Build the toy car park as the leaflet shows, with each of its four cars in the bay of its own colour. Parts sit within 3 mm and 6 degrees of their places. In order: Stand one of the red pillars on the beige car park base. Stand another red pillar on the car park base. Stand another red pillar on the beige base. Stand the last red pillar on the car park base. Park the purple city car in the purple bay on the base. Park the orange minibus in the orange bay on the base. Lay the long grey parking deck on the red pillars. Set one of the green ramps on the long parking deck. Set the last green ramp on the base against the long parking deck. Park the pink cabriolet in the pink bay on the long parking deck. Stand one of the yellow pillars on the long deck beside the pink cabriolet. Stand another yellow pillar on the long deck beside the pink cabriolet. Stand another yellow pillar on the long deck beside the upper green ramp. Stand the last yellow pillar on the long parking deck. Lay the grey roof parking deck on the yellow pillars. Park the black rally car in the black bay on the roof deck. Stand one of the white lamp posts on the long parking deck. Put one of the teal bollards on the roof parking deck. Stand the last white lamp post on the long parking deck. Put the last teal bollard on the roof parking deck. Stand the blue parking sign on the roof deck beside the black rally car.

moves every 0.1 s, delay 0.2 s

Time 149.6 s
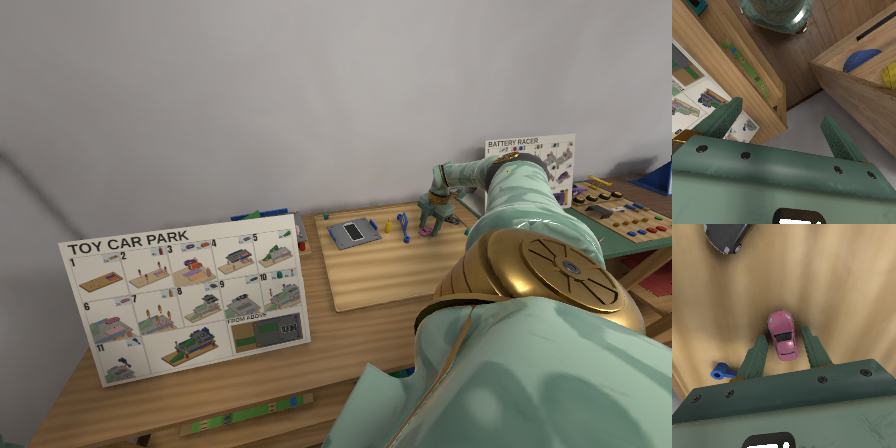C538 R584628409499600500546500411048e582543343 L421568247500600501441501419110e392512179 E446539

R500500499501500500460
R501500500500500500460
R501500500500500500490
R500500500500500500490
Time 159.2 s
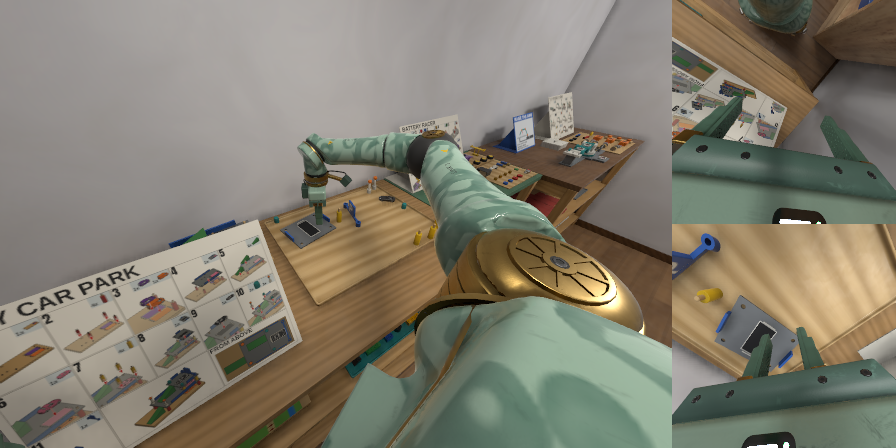C538 R487604395500600500505500400036e547537356 L421569247500600501441501419110e393512180 E446539

hold
hold
hold
hold
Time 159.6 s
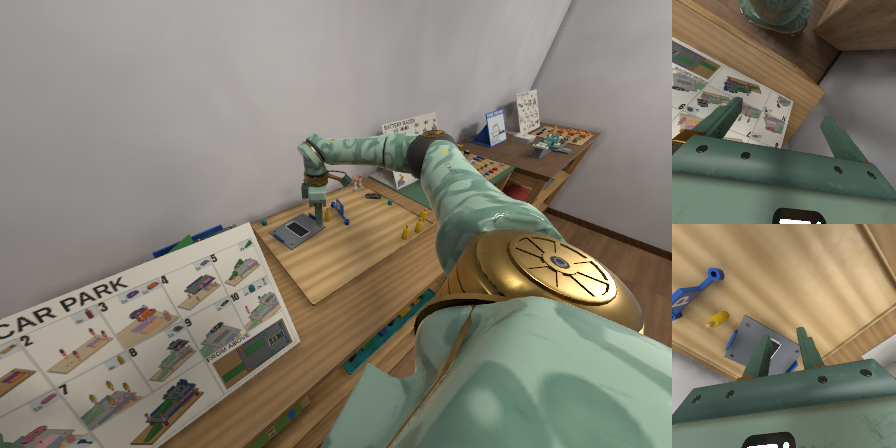C538 R487604395500600500505500400036e547537356 L421569247500600501441501419110e393512179 E446539

R512500501500502500500
R526501504500505500500
R542501507500509500500
R552502509500512500500
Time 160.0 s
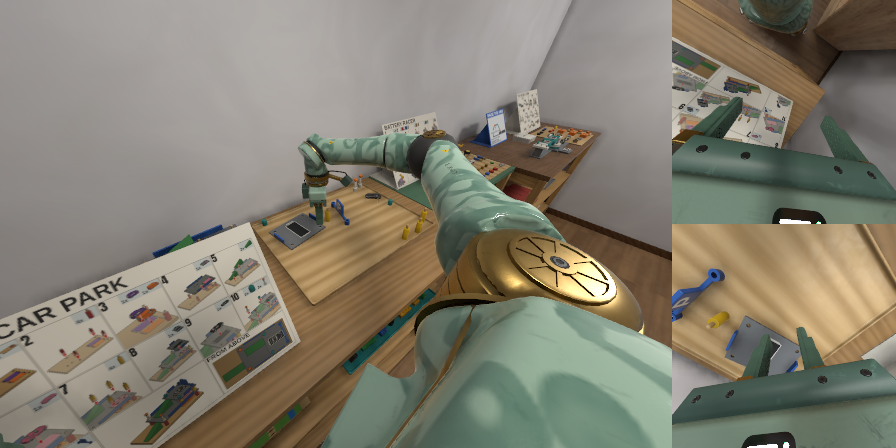C538 R489604395500600500504500400036e549537355 L421569247500600501441501419110e393512179 E446539

R558502510500513500500
R560502510500513499500
R561503510500513499500
R561503510500512500500
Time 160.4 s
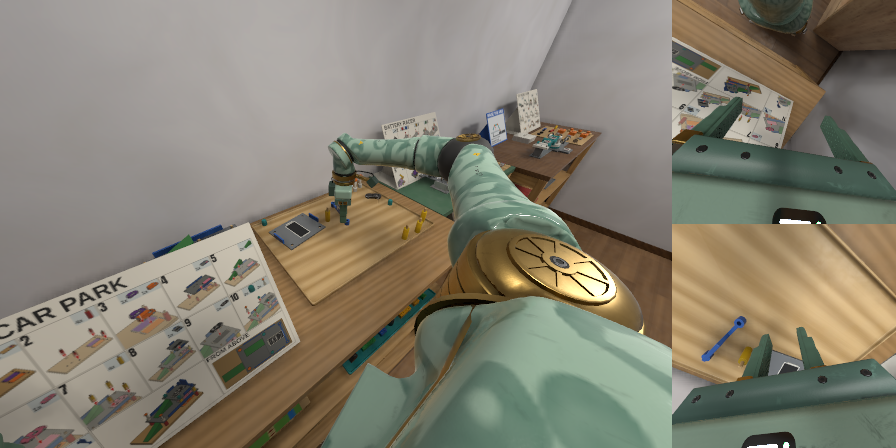C538 R510605399499600500488500401036e564538352 L421569247500600501441501419110e392512179 E446539

R561503510500511500500
R561503510500512499500
R560503510500513499500
R560503510500513499500
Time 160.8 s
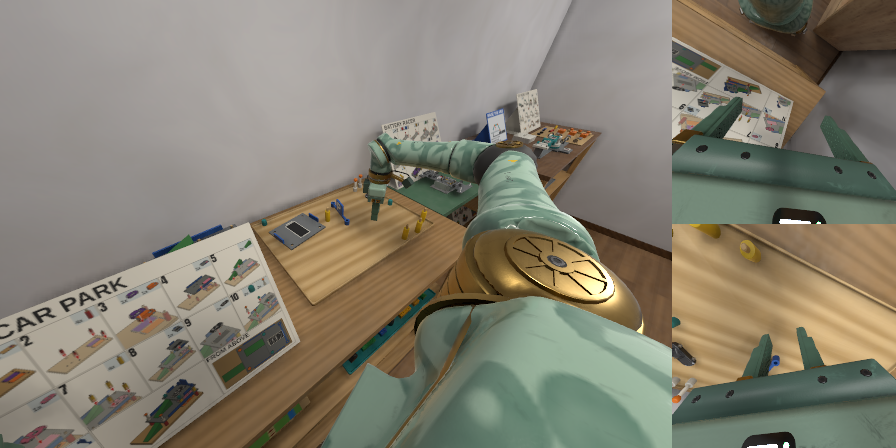C538 R536607403499600500470499405036e578539345 L421569247500600501441501419110e392512179 E446539

R558503510501513500500
R554502509501513500500
R542501507500510499500
R528501505500506499500
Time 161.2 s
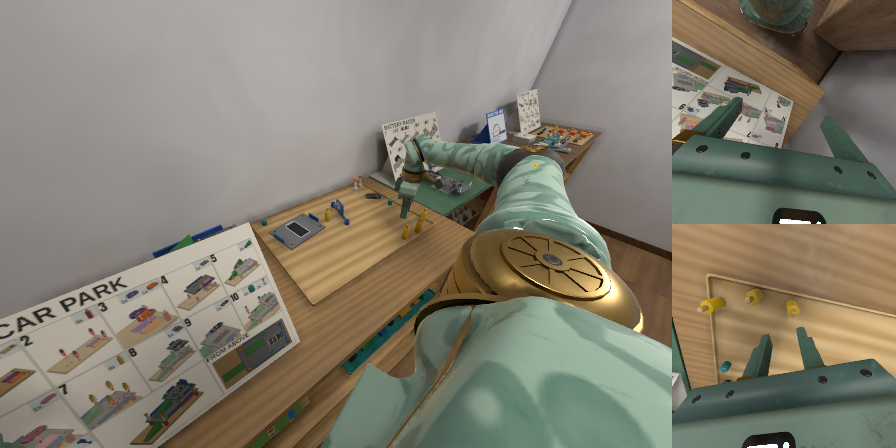C538 R562609408500600500452500413036e585539340 L421568247500600501441501419110e392512179 E446539

R514501502
hold
hold
hold
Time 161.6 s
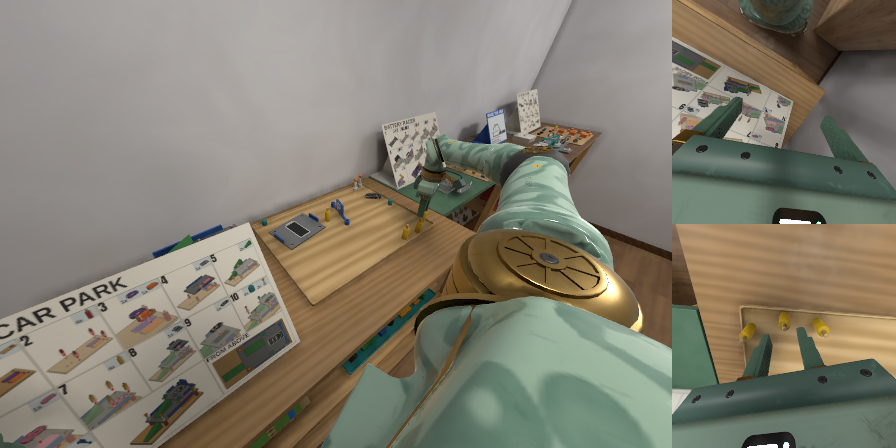C538 R575609410500600500443500418036e586539340 L421569247500600501441501419110e392512179 E446539

R500508499500501501500
R500517499500502502500
R500522499
R500524499
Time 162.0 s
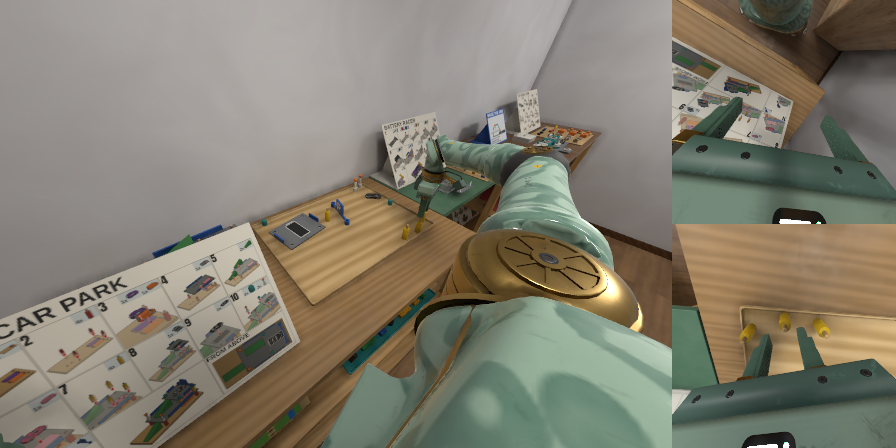C538 R576611410500600500442500418036e586540340 L421568247500600501441501419110e393512179 E446539

R500519499
R500512500
R500508500
R501506500
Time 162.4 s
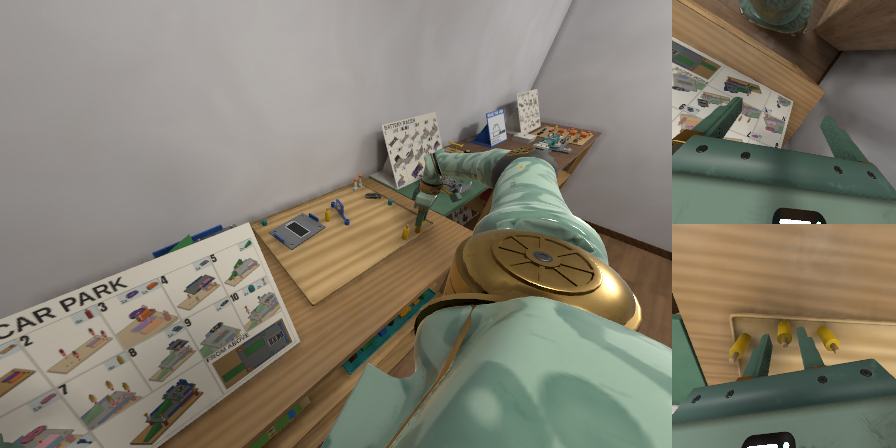C538 R575620410499600500441499419036e583541342 L421568247500600501441501419110e392512179 E446539

R500504499
R499502499
hold
hold
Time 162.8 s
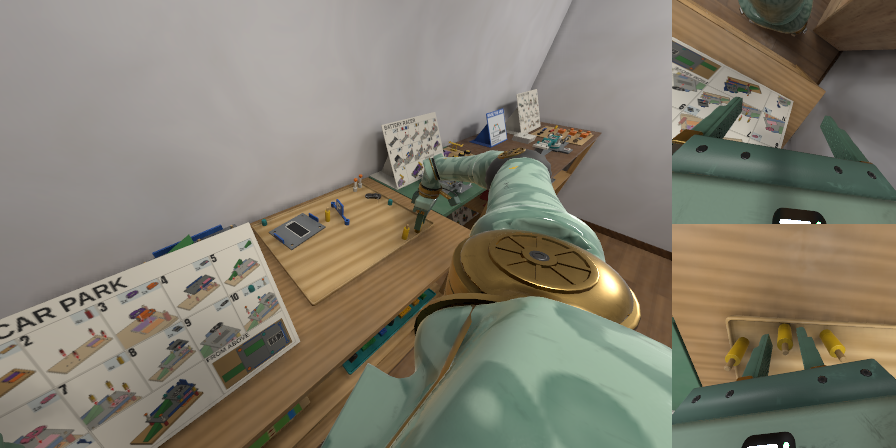C538 R575623410498600500441499419036e582541343 L421568247500600501441501419110e392512179 E446539

R500499500500500500464
hold
R500500500
hold
hold
